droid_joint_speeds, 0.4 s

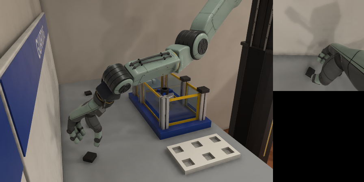R joints -27 45 44 -34 -72 65, 781 242 86, 1 -1 -100, 84 -54 1, 53, tips 19 20 149, 27 92 150, 6 93 150, -16 92 145. Torso joints 751. Base. Camera 742 873 532, -20 -89 -41, -97 23 -4

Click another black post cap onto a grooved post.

[0.00, 0.00, 0.01, 0.00, -0.01, -0.01, 0.54, 0.000, 0.000, 0.000, 0.000, 0.000, 0.000, 0.000, 0.000, 0.000, 0.000, 0.000, 0.000, -0.091, 0.000, 0.000, 0.000]
